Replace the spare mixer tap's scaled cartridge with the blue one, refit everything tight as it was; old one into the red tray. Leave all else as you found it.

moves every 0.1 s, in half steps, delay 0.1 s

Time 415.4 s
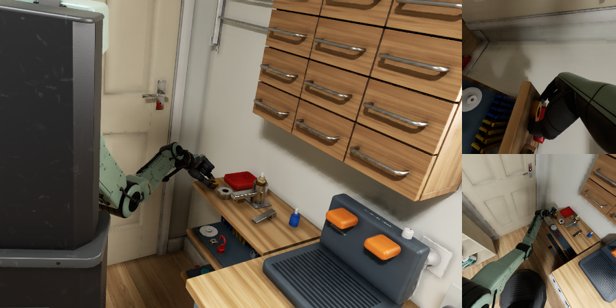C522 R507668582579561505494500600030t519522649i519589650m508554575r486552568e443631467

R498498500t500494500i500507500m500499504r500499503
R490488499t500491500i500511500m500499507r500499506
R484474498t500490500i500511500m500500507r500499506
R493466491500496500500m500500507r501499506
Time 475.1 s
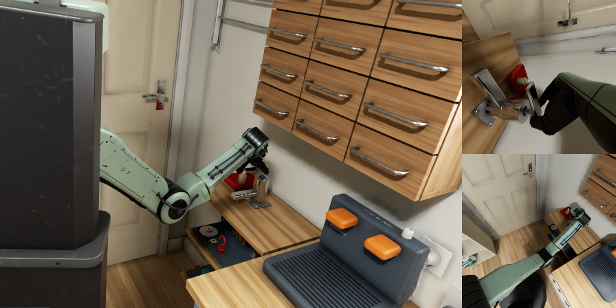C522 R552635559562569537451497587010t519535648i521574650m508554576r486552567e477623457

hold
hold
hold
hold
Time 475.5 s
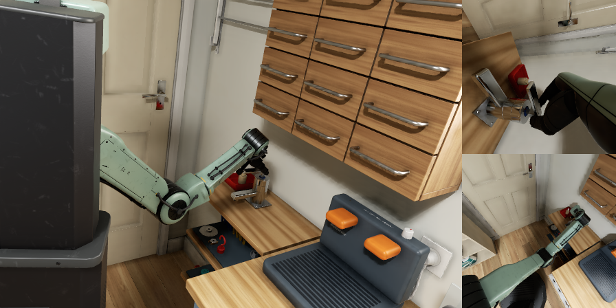C522 R552636559562569537451497587010t519535648i521574650m508554576r486552567e477623457

R500504502498500502500
R502508502495498503500
R502508502495498505500
R502508500497500508500
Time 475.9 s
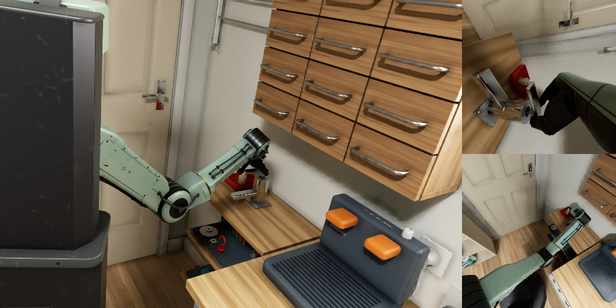C522 R552637559560572536450498587010t519535648i521574650m508554576r486552567e478622458

R500508500497500506500
R500510500
R500512500500500498500
R500510500503500496500
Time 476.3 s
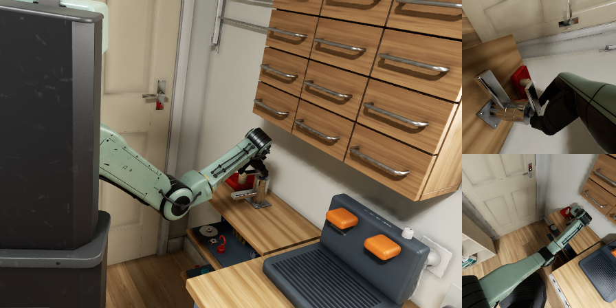C522 R552638559559573535451498587010t519535648i521574650m508554576r486552567e478621458

R500504500503500496500
R498500500503500494500
R498496500
R500494500
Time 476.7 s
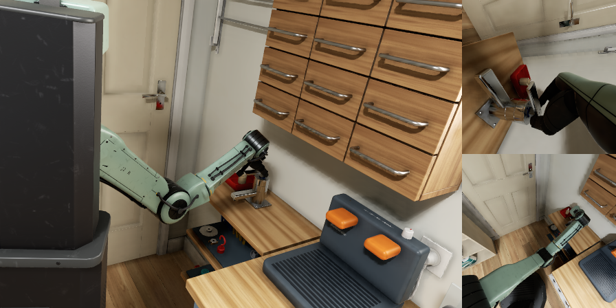C522 R552638559561570536451498587010t519535648i521574650m508554576r486552567e477623457

hold
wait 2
Rt501509498i501490497
R500496498500498500500t499500500i499500500
Rt500499500i500501500
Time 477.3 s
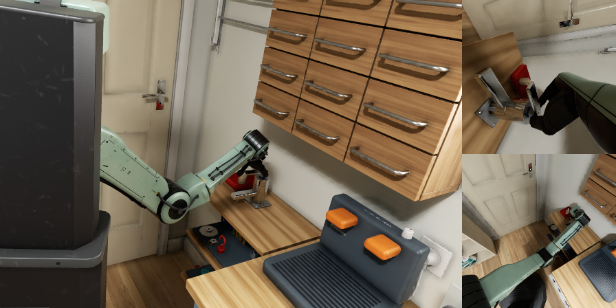C522 R552638559561570537450498587011t520534649i521574650m508554576r486552567e477623457

hold
R498500500500502500500t500499500i500500499
R496498499i500501500
R487486494t500495500i499505500m500500501r500500501
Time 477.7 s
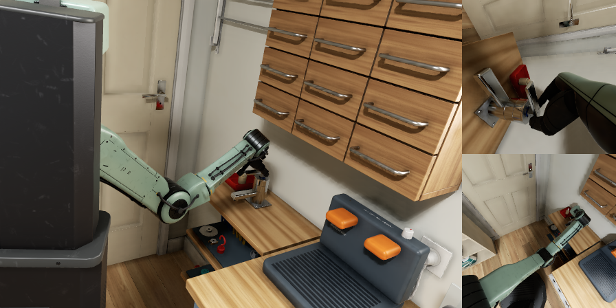C522 R552637559561570537450498587014t520532649i521576650m508554576r486552567e477623457

R476470484t500492500i499511500m500500502r500498505
R458458468t500490500i499512500m500499508r500499506
R442454453t500489500i499512500m500499506r500499506
R432466439t500489500i500510500m500500507r500499506
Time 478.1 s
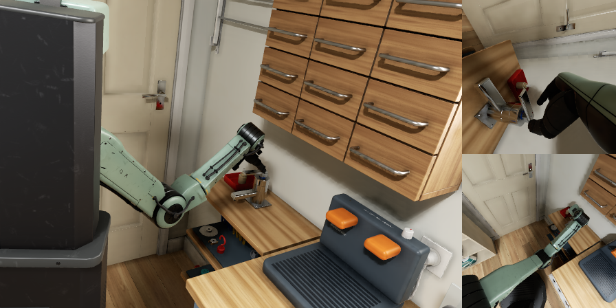C522 R545630554561570537450498587027t519524649i520587650m508553581r486550572e475626455

R429478433t500489500i500511500m500500507r500499506
R431490431t500492500i500509500r500498505
R437498434
R449504446t500499500
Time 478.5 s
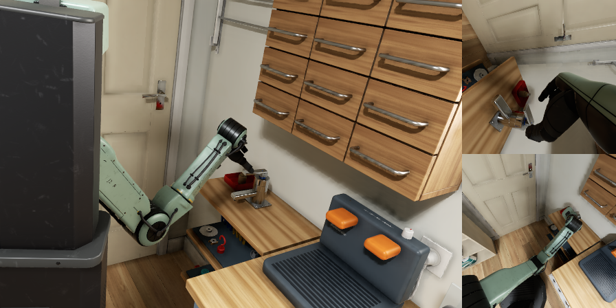C522 R530625539562569537450498587045t519512649i520600650m508553589r486549579e466635447

R463506460m500500501
R481504479
R495502493
hold
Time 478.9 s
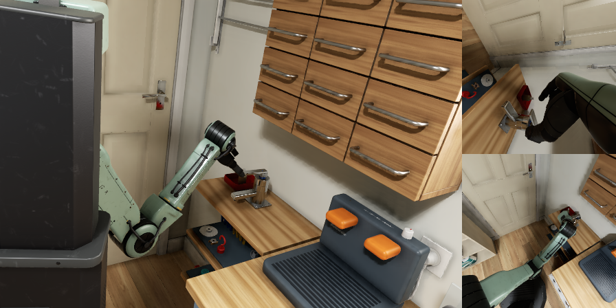C522 R523626532561570537450498587046t519511649i519601650m508553590r486548580e461640441

R502502500500500500500
R500500500
hold
hold
